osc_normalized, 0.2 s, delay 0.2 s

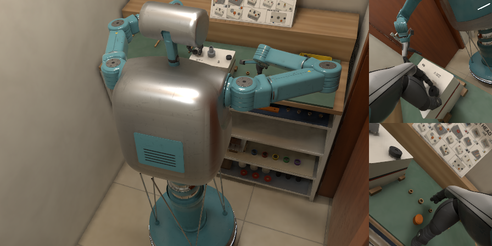R 494 -238 881, 0 0 -100, 100 0 0, 96, tips 15 -12 123, 21 102 125, 4 106 125. L 537 94 931, 1 1 -100, 28 96 1, 22, tips 15 -21 125, 15 -73 126, 6 -43 73. Base. Camera -765 -413 1984, 60 29 -74, 32 -94 -10

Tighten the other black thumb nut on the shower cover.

[0.000, 0.000, 0.000, 0.000, 0.000, 0.000, -1.00, 0.000, 0.000, 0.000, 0.000, 0.000, 0.000, 0.000, 0.000, 0.000, 0.002, -0.001, 0.001, -0.001, -0.003, 0.509, 0.53, 0.000, 0.000, 0.000, 0.000, 0.000, 0.000, 0.000, 0.000, 0.000, 0.000, 0.000, 0.000]
